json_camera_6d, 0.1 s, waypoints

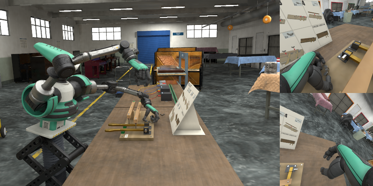R 13 -49 1348, 2 98 18, 85 8 -52, 31, tips 15 24 125, 24 69 125, 7 70 125, -10 40 66, -22 39 60. L 67 201 1688, -23 91 -33, -88 -5 47, 27, tips 15 -18 108, 16 -75 108, 6 -44 73, -10 -41 65, -21 -39 58. Base. Camera 1376, -2 -98 -18
{"right": {"position": [0.013, -0.049, 1.348], "rotation": [0.529, -0.164, 0.833, 0.849, 0.083, -0.522], "gripper": 0.031, "thumb": [0.015, 0.024, 0.125], "index": [0.024, 0.069, 0.125], "middle": [0.007, 0.070, 0.125], "ring": [-0.010, 0.040, 0.066], "little": [-0.022, 0.039, 0.060]}, "left": {"position": [0.067, 0.201, 1.688], "rotation": [-0.412, -0.404, -0.817, -0.881, -0.055, 0.471], "gripper": 0.027, "thumb": [0.015, -0.018, 0.108], "index": [0.016, -0.075, 0.108], "middle": [0.006, -0.044, 0.073], "ring": [-0.010, -0.041, 0.065], "little": [-0.021, -0.039, 0.058]}, "base": [0.000, 0.000, 0.000]}

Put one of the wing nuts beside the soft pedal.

{"right": {"position": [0.013, -0.049, 1.348], "rotation": [0.521, -0.164, 0.838, 0.854, 0.083, -0.514], "gripper": 0.031, "thumb": [0.015, 0.024, 0.125], "index": [0.024, 0.069, 0.125], "middle": [0.007, 0.070, 0.125], "ring": [-0.010, 0.040, 0.065], "little": [-0.021, 0.039, 0.060]}, "left": {"position": [0.067, 0.200, 1.689], "rotation": [-0.468, -0.404, -0.786, -0.844, -0.059, 0.532], "gripper": 0.022, "thumb": [0.016, -0.019, 0.107], "index": [0.016, -0.075, 0.107], "middle": [0.006, -0.044, 0.073], "ring": [-0.010, -0.040, 0.065], "little": [-0.021, -0.039, 0.058]}, "base": [0.000, 0.000, -0.001]}
